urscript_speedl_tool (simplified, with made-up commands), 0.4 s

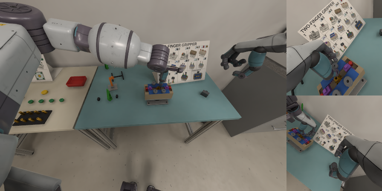R 382 260 347, 1 100 0, -26 0 97, 13, tips 24 34 133, 26 82 135, 9 54 93. L 122 427 468, 2 100 0, -31 1 -95, 27, tips 22 -34 153, 34 -81 154, 9 -81 155. Base. Head 11 51. Camera 559, 0 77 63, 100 0 0

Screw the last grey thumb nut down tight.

right: speedl(in_tool([0.000, 0.000, 0.000, 0.00, 0.00, 0.00]), a=5)
right: rq_move(225)
right: set_thumb([0.000, 0.000, 0.000])
right: set_index([0.000, 0.000, 0.000])
right: set_middle([0.000, 0.000, 0.000])
left: speedl(in_tool([-0.001, 0.000, 0.002, 0.02, -0.03, -1.21]), a=5)
left: rq_move(198)
left: set_thumb([0.000, 0.000, 0.000])
left: set_index([0.000, 0.000, 0.000])
left: set_middle([0.000, 0.000, 0.000])
set_base([0.000, 0.000, 0.000])
set_head([0.00, 0.00])
